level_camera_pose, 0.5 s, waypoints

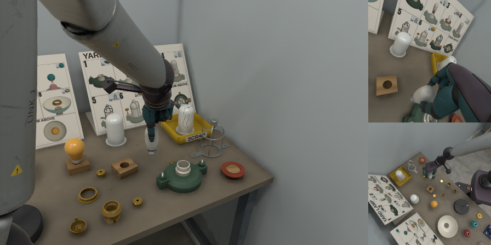R -63 404 633, 0 100 0, -2 0 100, 18, tips 15 23 124, 15 67 126, 6 45 63, -10 43 56, -22 41 51. Camera 558, 3 50 86, 100 -6 0
R484601408500600500498500600018t500500500i500500500m500500500r500500500l500500500

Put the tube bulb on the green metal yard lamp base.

R502601405500600500498500600003t501511498i502488497r500499500l500500501
